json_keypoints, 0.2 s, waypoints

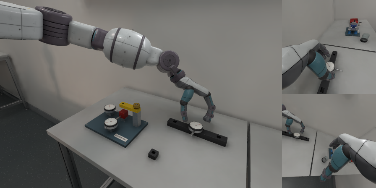R 656 -273 296, 0 0 -100, 100 0 0, 119, tips 21 -13 152, 30 130 154, 6 130 155. L 841 20 82, -23 -33 -91, -83 56 1, 69, tips 21 -12 153, 30 -101 155, 6 -101 154. Camera 364 -251 439, 53 72 -45, 81 -59 0
{"right": {"points": [655.6, -272.7, 415.9, 586.0, -272.8, 295.9, 725.0, -272.9, 295.8], "thumb": [21.3, -13.5, 151.9], "index": [30.0, 129.6, 153.6], "middle": [5.7, 130.3, 154.5]}, "left": {"points": [869.6, 60.1, 191.3, 804.8, 45.4, 82.0, 878.0, -4.5, 81.3], "thumb": [21.1, -12.3, 153.2], "index": [30.0, -101.4, 154.6], "middle": [5.7, -101.4, 154.3]}}

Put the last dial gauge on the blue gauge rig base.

{"right": {"points": [654.4, -272.7, 417.4, 585.0, -272.7, 297.3, 724.0, -272.8, 297.4], "index": [30.0, 129.5, 153.6], "middle": [5.7, 130.2, 154.5]}, "left": {"points": [869.4, 59.4, 184.8, 804.3, 44.5, 75.2, 879.2, -7.0, 75.4], "thumb": [21.3, -11.5, 153.2], "index": [30.0, -103.0, 154.5], "middle": [5.7, -103.1, 154.3]}}
